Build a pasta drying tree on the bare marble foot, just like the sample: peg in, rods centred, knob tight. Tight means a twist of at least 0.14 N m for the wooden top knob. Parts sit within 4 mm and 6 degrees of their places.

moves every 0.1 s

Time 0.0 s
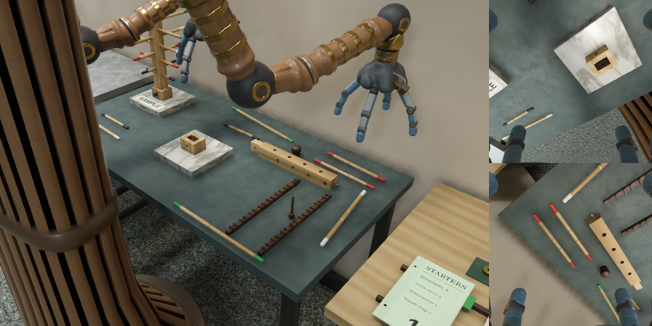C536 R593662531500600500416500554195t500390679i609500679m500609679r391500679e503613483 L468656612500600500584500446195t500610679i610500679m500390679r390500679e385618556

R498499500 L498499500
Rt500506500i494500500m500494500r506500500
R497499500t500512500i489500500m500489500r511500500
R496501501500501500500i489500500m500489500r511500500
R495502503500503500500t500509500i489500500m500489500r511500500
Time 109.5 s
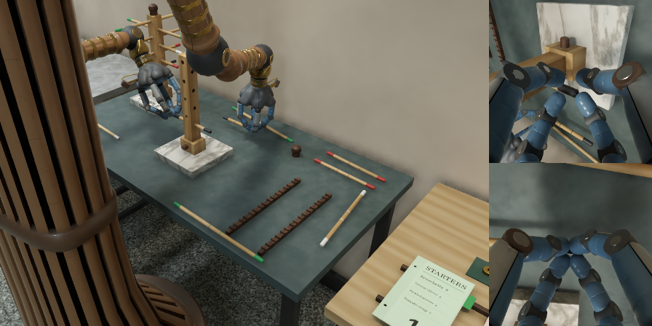C536 R511716615493600507505507400009t500485676i514497676m498513676r486502677e477610519 L437692599545579458411543485025t500522679i522500679m500478679r478500679e342622546

R500497498501500501500
hold
R499499498500500501500
R499499499
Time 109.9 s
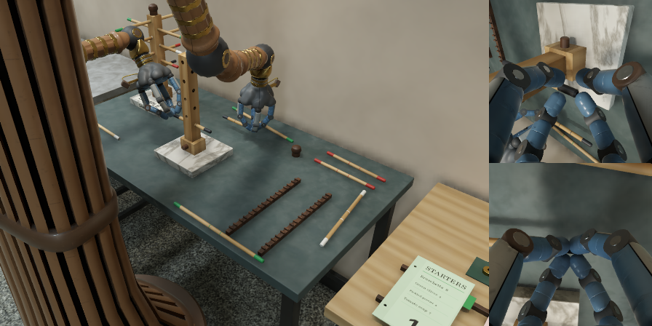C536 R511716614492599507505508400009t500485676i514497676m498513676r486502677e477610519 L437692599545579458411543485025t500522679i522500679m500478679r478500679e342622546

R500499499
Lt500503500i503500500m500497500r497500500
R499498499 L499498499t500507500i508500500m500492500r492500500
R499497500500499500500 L497498500t500507500m500493500e501500502
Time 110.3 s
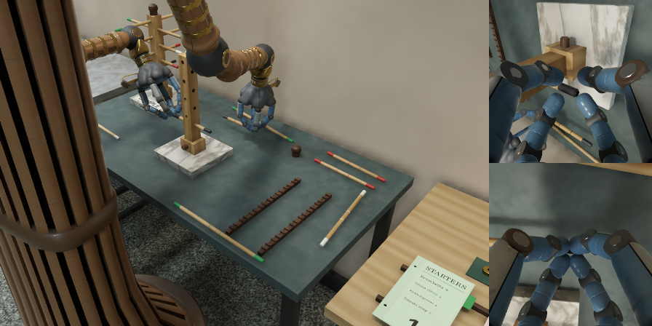C536 R511715615492599507505508400009t500485676i514497676m498513676r486502677e477610519 L437692599545579458411543485033t500527679i526500678m500474679r474500678e342622546

R498495500500498500500 L495498502e501500502
R498493501500497500500 L493497504
R497490501500496500500 L490497505
R496488502500494499500 L487497506
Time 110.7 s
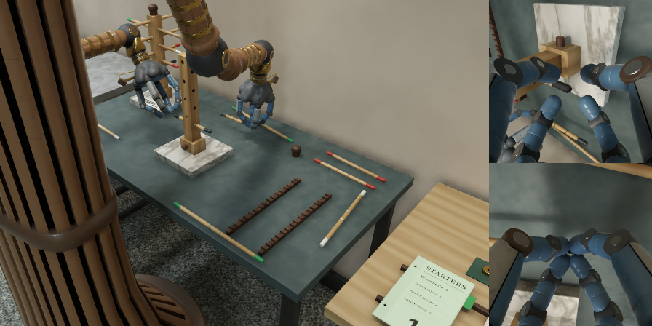C536 R510712616492599507510507401009t500485676i514497676m498513676r486502677e477610519 L433691602545579458411543485039t500530679i530500679m500471679r470500679e341622547

R496487503500492499500 L482496506
R497487503500490500500 L478496505
R496487503500489500500 L474497505501500501500
R495487503499488500500 L471498505502501502500
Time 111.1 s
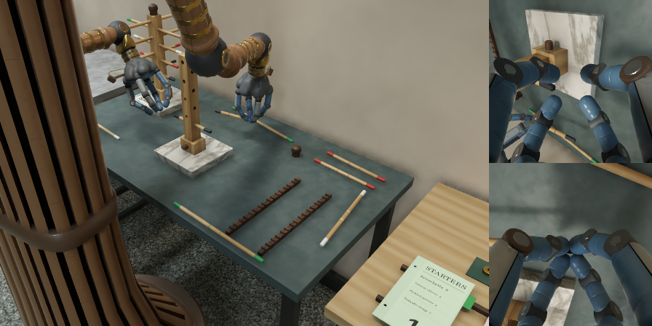C536 R508707617492600505526507404009t500485676i514497676m498513676r486502677e477610519 L423690605544580459411543486039t500530679i530500679m500470679r470500679e335621548

R495487503499487500500 L469500505503501503500e479495503
R495487504500487500500 L468501505503500503500e477494503
R495488503500487500500 L468501506504500504500
R494488502500487500500 L468502508504500505500
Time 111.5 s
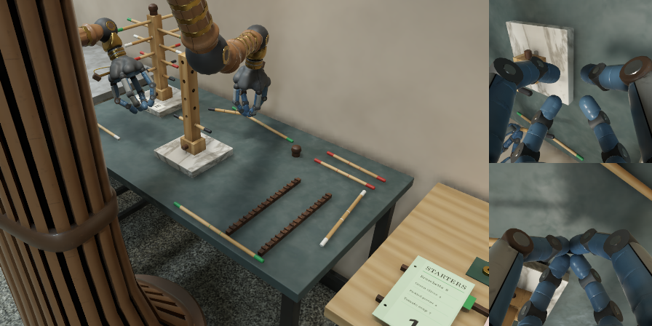C536 R505701619492600503545506411009t500485676i514497676m498513676r486502677e477609520 L409691609540584464408538489039t500530679i530500679m500470679r470500679e324619548

R495489502500488500500 L469502509504501505500
R496489502499488500500 L470502509505501505500
R496489502500487500500 L469503510505500505500
R495490501500487500500 L469504511505500505500
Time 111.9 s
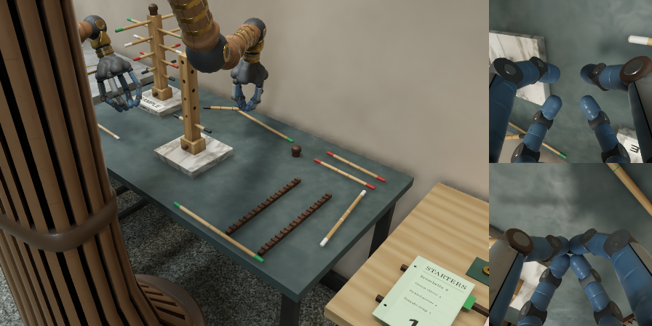C536 R503697621492600501561506421009t500485676i514497676m498513676r486502677e477608522 L395693614533589470406532491039t500530679i530500679m500470679r470500679e317616548

R494491500499487500500 L470505512505500505500
R494490501500487500500 L472505512505500506500e487494505
R495491501500487501500 L471506513505501506500
R495491500499487501500 L471506513505501505500
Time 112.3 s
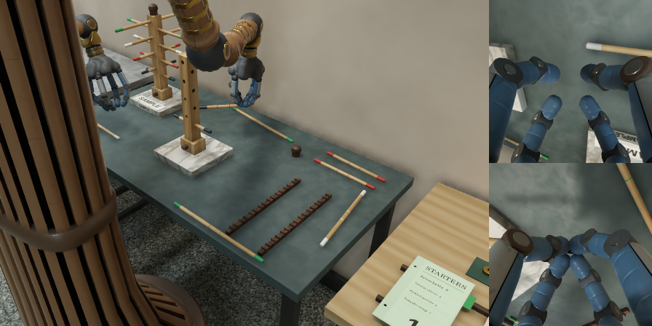C536 R501693621492600499576506435009t500485676i514497676m498513676r486502677e477608522 L382696620526594476403525495039t500530679i530500679m500470679r470500679e310613549

R494491501499488501500 L472507514505500505500
R494492501500488500500 L473508515505500505500
R494493501500487500500 L473508516505500505500
R494493500500487501500 L472508516506500506500
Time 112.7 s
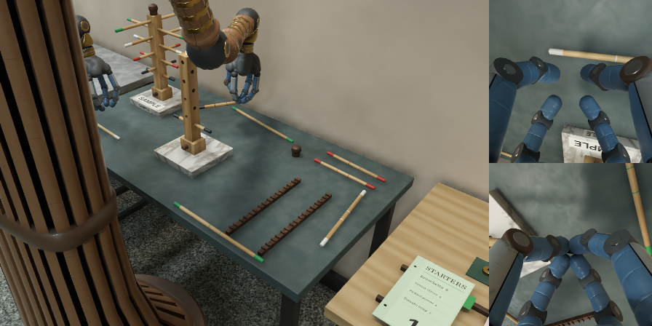C536 R498690622492600497587505451009t500485676i514497676m498513676r486502677e478607524 L369700628519597483402518496039t500530679i530500679m500470679r470500679e307611550

R494492500500487501500 L474509516506501506500
R494493499499487501500 L478510517505501505500
R494494499499487501500 L478510519505500505500
R494495499500488501500 L477509520505500505500
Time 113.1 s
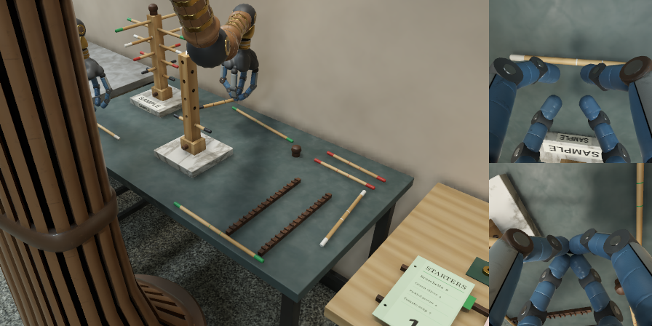C536 R495688622492599494595506469009t500485676i514497676m498513676r486502677e478606525 L359705637511599489401511498039t500530679i530500679m500470679r470500679e305610553

R494495499500488501500 L478510520505500505500
R493495499500487502500 L479511521505500505500
R493496499499487502500 L480512521505500505500
R493496498499488501500 L480512520505500504500
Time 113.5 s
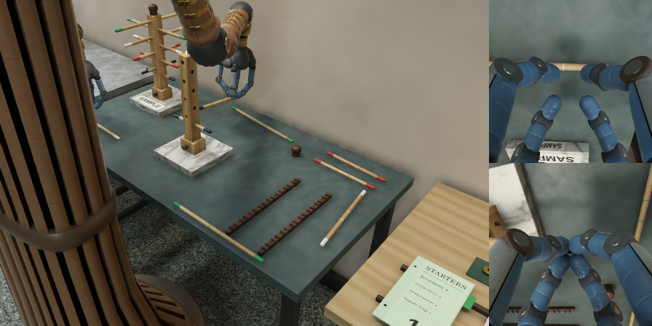C536 R492686622491599492599508488009t500485676i514497676m498513676r486502677e478606526 L349710647504600495400504499039t500530679i530500679m500470679r470500679e305609559

R494496499500489501500 L481511519504500504500
R495496499500490501500 L482510517503500503500
R496497499500491501500 L486508514503500502500
R496498499500493501500 L490505511
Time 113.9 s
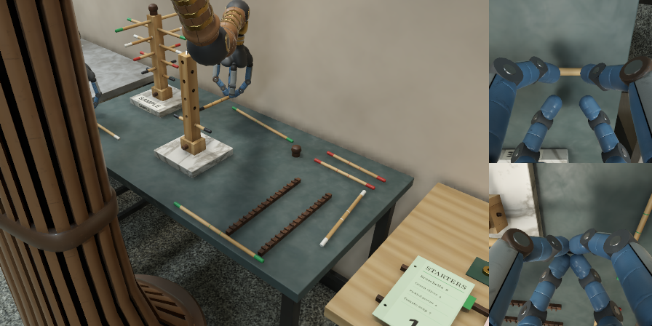C536 R490685623491599491600509503009t500485676i514497676m498513676r486502677e478606526 L342715655501600499400501499039t500530679i530500679m500470679r470500679e305607564

R497499499500496501500 L494503506502500501500
R499499499500498501500 L496501503
hold
L500499499
hold
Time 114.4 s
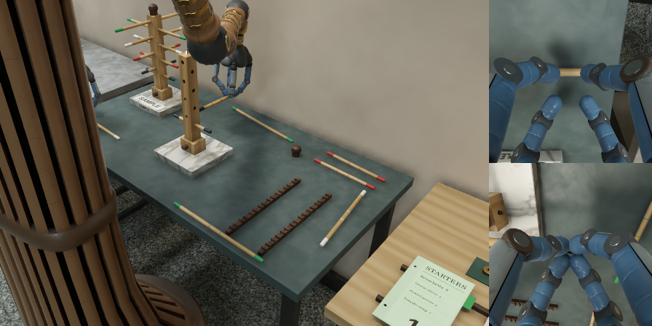C536 R489685623491599490599510506009t500485676i514497676m498513676r486502677e478605527 L340716657500600500400500499039t500530679i530500679m500470679r470500679e305607566

L500499499
hold
R500499498
R499499497
R499500496500499499500
R499500496
